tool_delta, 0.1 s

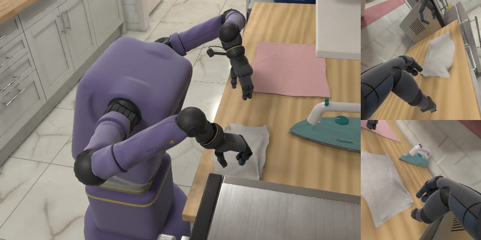R 96 705 736, 6 100 2, 97 -7 22, 28, tips 17 18 106, 26 62 107, 7 62 107. L 164 726 1107, 5 99 -10, -38 11 92, 75, tips 16 5 105, 26 -86 106, 7 -86 106. Camera 1730, -4 61 79, 100 6 0

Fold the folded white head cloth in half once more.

R500500500500500500501t500499500i500501500m500501500 L523474516497500498487t501493501i500506500m500505500
